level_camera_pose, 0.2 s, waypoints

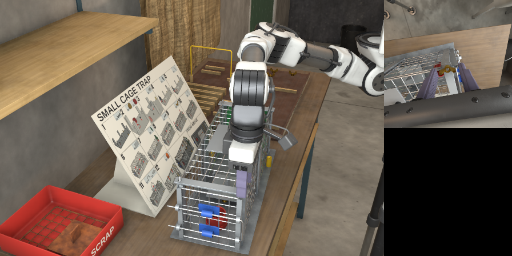R 97 551 695, 0 100 0, -30 0 -95, 43. Base. Camera 732, -1 51 86, 100 2 0
R524638424500600500470500405043 B500500500

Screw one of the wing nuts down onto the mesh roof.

R524638424500600500472500404044
